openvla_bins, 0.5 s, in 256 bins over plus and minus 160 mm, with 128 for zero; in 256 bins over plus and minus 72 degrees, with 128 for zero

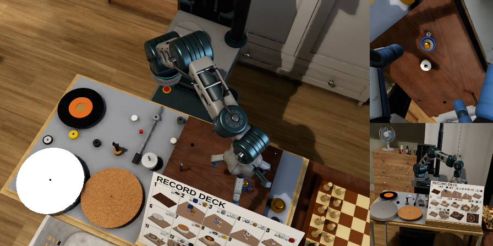R 168 139 1190, 1 34 94, -99 -14 6, 129, tips 0 -74 158, 124 0 138, 0 75 158, -124 0 138. Base. Camera 2053, 1 -45 -89

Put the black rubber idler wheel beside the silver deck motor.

45 92 150 126 119 106 144 128 142 128 128 128 128 128 116 128 128 128 128 128 128 128
